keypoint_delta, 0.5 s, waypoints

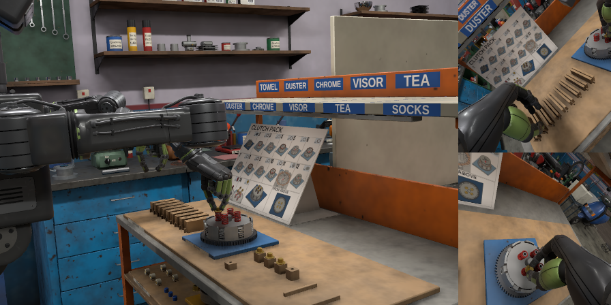R -41 290 1149, -1 100 1, 98 1 -21, 0, tips 15 36 124, 17 56 125, 7 45 63, -10 43 56, -22 42 50. L -242 226 1398, -1 100 -2, -97 -2 -26, 21, tips 15 -29 125, 24 -65 126, 6 -64 125, -10 -41 66, -21 -39 59. Base. Camera 398, -1 14 99, 100 5 0

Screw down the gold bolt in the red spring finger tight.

R498502500515501513490501484t505518493i503485494m500500500r500501500l501499500 L500501500500500500500500500t500500500i500501500m500500500r500500500l500500500 B500500500
